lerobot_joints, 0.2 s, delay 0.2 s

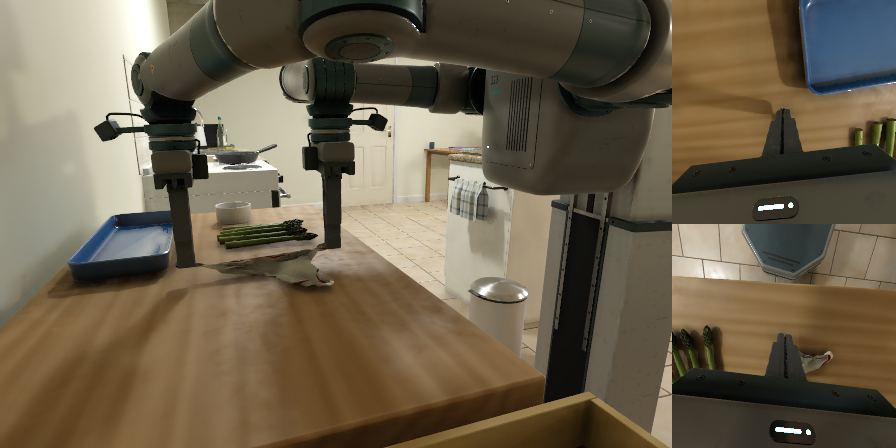R joints 94 5 -96 105 -87 84 -86, 479 93 43, 0 0 -100, -11 99 0, 2. L joints 96 23 -103 77 98 -81 -116, 710 138 38, 0 0 -100, 20 -98 0, 2. Torso joints 675. Base. Camera 539 742 235, -10 -96 -24, -99 11 -2
{"right_j1.pos": 94.4, "right_j2.pos": 4.8, "right_j3.pos": -95.7, "right_j4.pos": 105.1, "right_j5.pos": -87.4, "right_j6.pos": 83.6, "right_j7.pos": -86.4, "right_grip.pos": 2, "left_j1.pos": 96.2, "left_j2.pos": 23.4, "left_j3.pos": -102.8, "left_j4.pos": 76.7, "left_j5.pos": 97.8, "left_j6.pos": -81.2, "left_j7.pos": -116.5, "left_grip.pos": 1, "t1.pos": 674.6, "forward.pos": 0.0, "left.pos": 0.0, "turn_left.pos": 0.0}

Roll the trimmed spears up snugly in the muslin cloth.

{"right_j1.pos": 93.8, "right_j2.pos": 6.1, "right_j3.pos": -97.3, "right_j4.pos": 106.0, "right_j5.pos": -88.5, "right_j6.pos": 82.3, "right_j7.pos": -86.7, "right_grip.pos": 3, "left_j1.pos": 95.0, "left_j2.pos": 22.2, "left_j3.pos": -102.9, "left_j4.pos": 75.9, "left_j5.pos": 97.0, "left_j6.pos": -80.2, "left_j7.pos": -115.9, "left_grip.pos": 0, "t1.pos": 674.3, "forward.pos": 0.1, "left.pos": 0.1, "turn_left.pos": 0.0}
